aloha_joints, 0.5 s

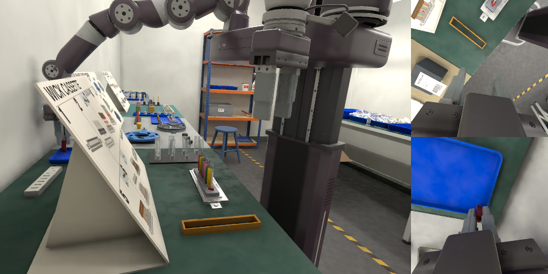R joints 29 105 -17 48 0 44 -121, 518 -446 45, 0 0 -100, 100 2 0, 14. L joints 1 -1 60 117 -1 4 -85, 267 191 232, 0 0 -100, -100 -8 0, 50. Torso joints 889. Base. Camera 607 459 284, -58 -78 -24, -81 58 6
[0.012, -0.016, 1.045, 2.042, -0.017, 0.068, -1.483, 0.53, 0.512, 1.833, -0.295, 0.843, -0.001, 0.764, -2.105, 0.15, 0.889, 0.000, 0.000, 0.000]

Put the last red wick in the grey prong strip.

[0.012, -0.016, 1.045, 2.043, -0.017, 0.067, -1.484, 0.53, 0.513, 1.794, -0.292, 0.891, -0.001, 0.754, -2.107, 0.11, 0.889, 0.000, 0.000, 0.000]
